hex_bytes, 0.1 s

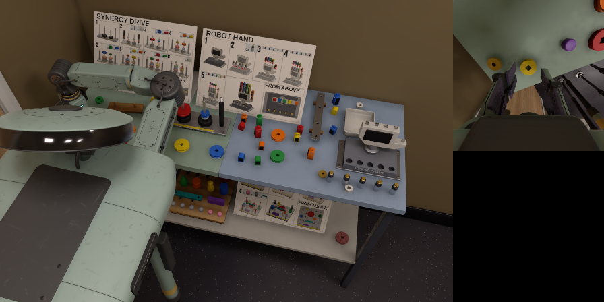R -535 1122 1003, 0 100 0, 78 0 -63, 47. Base. Camera 1175, 0 79 61, 100 0 0

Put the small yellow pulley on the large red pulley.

8008058608008008009B1800800800
